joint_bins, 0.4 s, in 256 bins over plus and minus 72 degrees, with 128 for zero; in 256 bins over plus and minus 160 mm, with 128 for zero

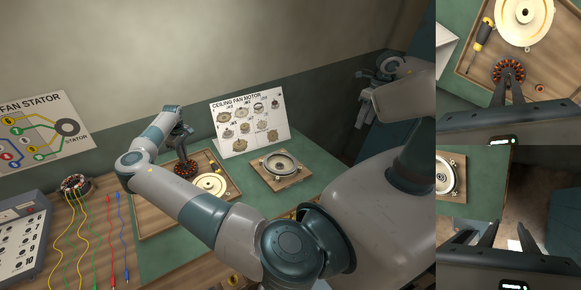R joints 99 85 -79 126 -77 106 -137, 399 -469 222, 0 0 -100, 0 -100 0, 52. L joints 90 34 -92 72 -90 87 -103, 735 270 88, 0 0 -100, -64 77 0, 14. Torso joints 655. Base. Camera -31 391 775, 72 -29 -63, -43 -90 -8

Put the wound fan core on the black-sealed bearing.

128 128 128 128 128 128 128 103 134 127 130 135 131 134 136 0 128 128 128 128
